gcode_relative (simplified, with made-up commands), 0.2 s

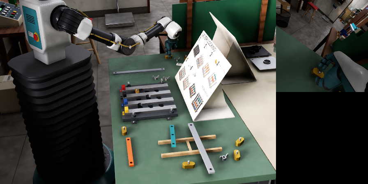R 650 -236 27, 0 0 -100, 65 76 0, 29, tips 15 25 124, 24 69 125, 6 70 126, -10 40 66, -21 39 59. Base. Camera -759 -1487 877, 58 64 -51, 72 -69 -5

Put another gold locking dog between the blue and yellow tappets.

G91 G1 X0.3 Y-0.1 Z-3.8 A0.0 B0.0 C0.0 S29.3
